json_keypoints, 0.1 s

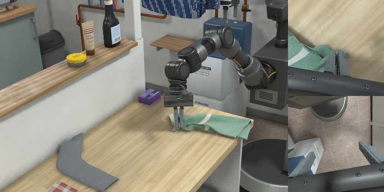R 313 51 207, 0 0 -100, 0 100 0, 110. L 146 867 24, -17 23 -96, 83 56 -1, 6. Camera -605 2133 879, 52 -73 -44, -82 -57 -4
{"right": {"points": [312.6, 50.8, 326.7, 312.7, -14.2, 206.7, 312.6, 115.8, 206.7]}, "left": {"points": [166.0, 839.3, 139.5, 156.8, 874.3, 24.4, 135.4, 859.8, 24.6]}}

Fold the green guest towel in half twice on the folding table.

{"right": {"points": [312.5, 51.1, 326.8, 312.6, -13.9, 206.8, 312.4, 116.1, 206.8]}, "left": {"points": [165.5, 834.5, 173.3, 150.0, 870.8, 59.6, 133.1, 860.2, 60.2]}}
